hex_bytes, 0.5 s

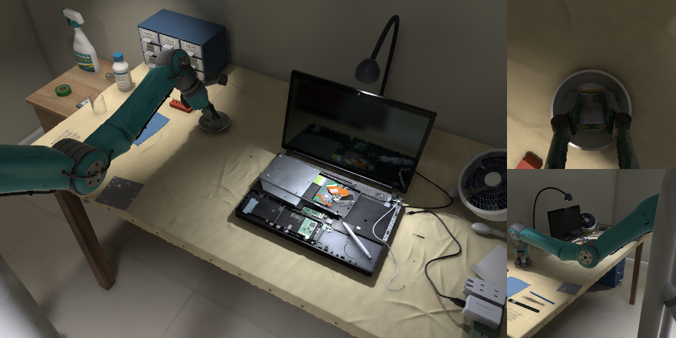R -116 857 1052, 43 90 7, 15 1 -99, 29. Camera 878, 0 71 70, 100 0 0

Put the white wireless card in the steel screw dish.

7FD8058057FF800801A05
